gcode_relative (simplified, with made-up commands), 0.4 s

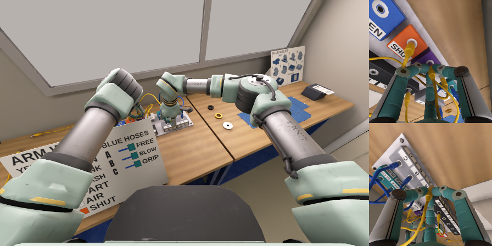R 563 70 116, 19 6 -98, -77 63 -11, 7, tips 0 -13 143, 9 6 142, -9 5 142. L 667 280 65, 14 -14 -98, 94 33 9, 7, tips 0 13 144, 9 -5 144, -9 -6 143. Base. Head 0 46. Camera 107 0 577, 69 0 -72, 0 -100 0

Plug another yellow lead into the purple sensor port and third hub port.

T1 G91 G1 X0.0 Y0.0 Z0.0 A0.0 B0.0 C0.0 S18.7
T2 G91 G1 X1.2 Y-0.4 Z-0.9 A0.0 B0.0 C0.0 S25.9
